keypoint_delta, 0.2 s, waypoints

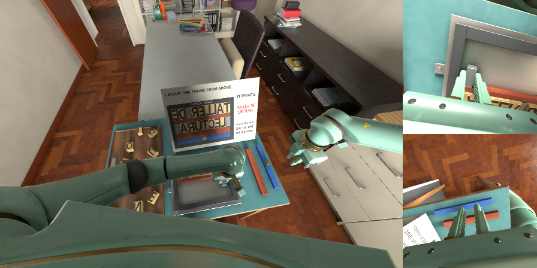R 345 523 241, 0 100 0, 16 0 -99, 18. L 93 626 194, 0 100 0, -99 0 -17, 17. Base. Camera 654, 0 83 56, 100 0 0

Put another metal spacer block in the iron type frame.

R500500500 L500500500517501503484501498 B500500500
